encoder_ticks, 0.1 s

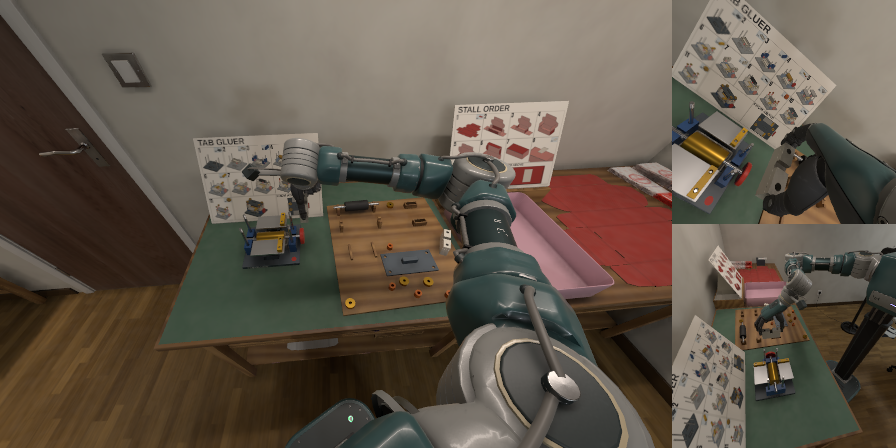R joints 81 53 -80 110 49 -88 80, 577 -201 197, 0 0 -100, 91 -41 0, 75, tips 15 3 125, 23 93 126, 6 93 125, -10 43 56, -22 42 51. Torso joints 701. Base. Head -30 47. Camera 123 -44 622, 59 -34 -73, -50 -86 0
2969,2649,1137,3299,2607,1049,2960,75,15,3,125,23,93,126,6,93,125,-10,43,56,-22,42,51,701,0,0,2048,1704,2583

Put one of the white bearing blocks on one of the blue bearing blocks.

2973,2599,1119,3251,2593,1056,2973,60,15,21,125,23,84,126,6,82,125,-10,42,56,-21,41,52,700,0,0,2048,1705,2583
